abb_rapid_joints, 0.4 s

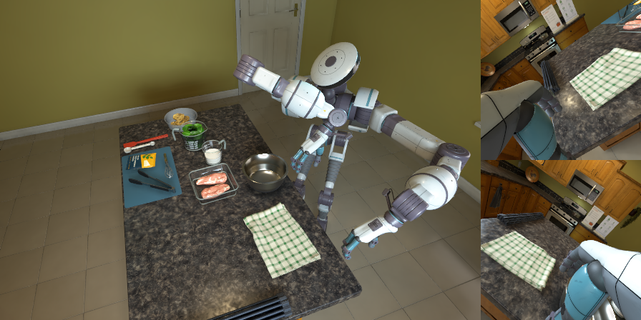R joints 161 17 -106 124 88 -100 134, 576 34 213, 13 -9 -99, 80 -57 16, 90, tips 21 2 153, 30 113 155, 5 113 154. L joints 125 55 -84 79 105 -63 -23, 870 334 152, 3 -2 -100, -71 71 -3, 90, tips 21 -3 153, 30 -113 154, 6 -113 154. Torso joints 383. Camera 1636 254 1156, -67 -36 -65, -45 89 -3
T_ROB_R: MoveAbsJ [160.7,16.5,-106.5,123.7,87.6,-100.0,134.5], vmax, fine, tool0;
T_ROB_R: g_MoveTo 90.1;
T_ROB_R: Set_thumb [21.2,2.5,153.4];
T_ROB_R: Set_index [29.8,113.1,154.8];
T_ROB_R: Set_middle [5.4,112.8,154.4];
T_ROB_L: MoveAbsJ [125.1,54.8,-84.0,79.0,104.8,-63.2,-22.9], vmax, fine, tool0;
T_ROB_L: g_MoveTo 89.7;
T_ROB_L: Set_thumb [21.0,-3.1,153.0];
T_ROB_L: Set_index [29.8,-113.1,154.4];
T_ROB_L: Set_middle [5.6,-113.2,154.0];
Set_torso [383.4];

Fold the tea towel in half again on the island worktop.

Stop;
